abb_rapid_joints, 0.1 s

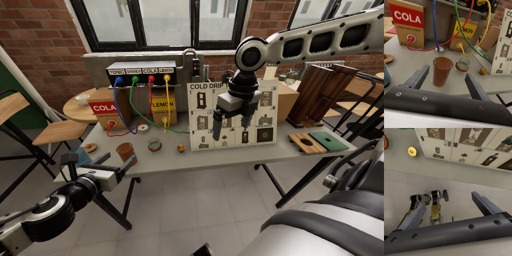R joints -14 120 20 127 115 -76 42, 325 -301 202, 0 0 -100, 0 -100 0, 110. L joints 69 47 -101 120 -15 -40 -89, 485 41 99, 76 -57 -31, -60 -80 0, 87. Torso joints 355. Base. Head -29 39. Camera 115 -42 459, 68 -38 -63, -49 -87 0
T_ROB_R: MoveAbsJ [-13.9,119.6,19.6,127.0,115.4,-75.9,42.4], vmax, fine, tool0;
T_ROB_R: g_MoveTo 110.0;
T_ROB_L: MoveAbsJ [68.6,46.8,-100.7,120.0,-15.3,-39.8,-88.9], vmax, fine, tool0;
T_ROB_L: g_MoveTo 86.8;
Set_torso [355.1];
Set_base [0.0,0.0,0.0];
Set_head [-29.1,39.0];

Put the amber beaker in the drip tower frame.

T_ROB_L: MoveAbsJ [68.0,47.3,-100.0,117.7,-16.7,-37.1,-87.9], vmax, fine, tool0;
T_ROB_L: g_MoveTo 90.1;
